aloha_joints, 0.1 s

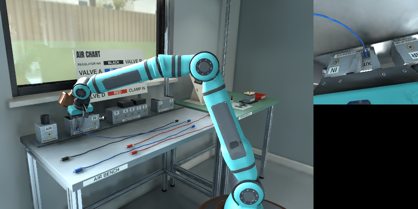R joints -33 17 90 -17 55 45, 789 410 69, 40 -3 -92, 7 100 0, 26. Camera -278 1014 483, 64 -73 -25, -75 -66 1
[-0.579, 0.303, 1.563, -0.305, 0.956, 0.789, 0.23]

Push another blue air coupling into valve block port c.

[-0.585, 0.256, 1.572, -0.322, 1.016, 0.859, 0.23]
